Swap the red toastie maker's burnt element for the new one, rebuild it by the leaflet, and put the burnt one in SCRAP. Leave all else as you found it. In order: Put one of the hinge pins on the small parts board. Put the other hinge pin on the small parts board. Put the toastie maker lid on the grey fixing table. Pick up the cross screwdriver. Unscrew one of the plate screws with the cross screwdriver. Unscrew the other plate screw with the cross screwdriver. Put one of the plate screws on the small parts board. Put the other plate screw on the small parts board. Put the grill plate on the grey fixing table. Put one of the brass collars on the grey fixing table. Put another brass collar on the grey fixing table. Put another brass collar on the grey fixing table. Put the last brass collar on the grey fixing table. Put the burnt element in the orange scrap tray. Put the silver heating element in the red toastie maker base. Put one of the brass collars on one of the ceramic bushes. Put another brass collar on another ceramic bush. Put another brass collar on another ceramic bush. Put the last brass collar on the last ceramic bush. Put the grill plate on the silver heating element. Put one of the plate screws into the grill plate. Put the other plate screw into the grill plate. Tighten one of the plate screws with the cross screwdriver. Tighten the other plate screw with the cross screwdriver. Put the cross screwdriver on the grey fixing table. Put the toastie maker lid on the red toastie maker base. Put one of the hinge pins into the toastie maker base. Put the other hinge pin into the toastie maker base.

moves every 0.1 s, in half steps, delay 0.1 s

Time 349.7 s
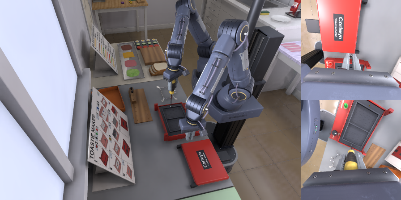C544 R524671451502600500433501426029e541584522 L540690378501600500402501479008e574577424

R502496502500492500500
R502496500502506500500
R502496500502508500500
hold
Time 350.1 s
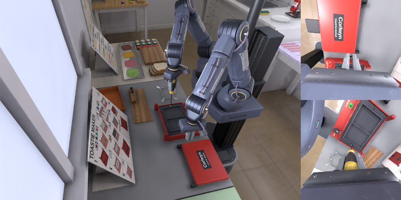C544 R524671451502600500434501425029e540584522 L540690378501600500402501479008e574577424

R502498502500502500500
hold
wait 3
R502496502
R502494502
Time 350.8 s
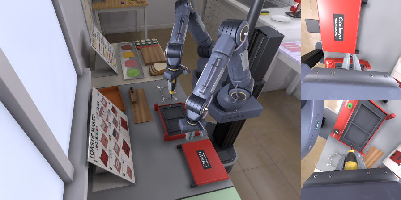C544 R524671451502600500433501426029e541584522 L540690378501600500402501479008e574577424

R502494502
R502494500
hold
hold
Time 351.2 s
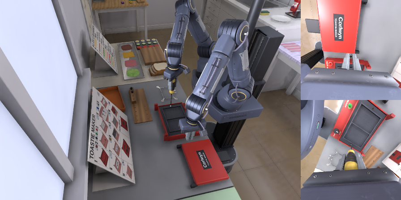C544 R524670451502600500433501426029e541584522 L540690378501600500402501479008e574577424

hold
R504500503500520502500
R504500503500554502500
R502498502500580500500
R502498500500588500500
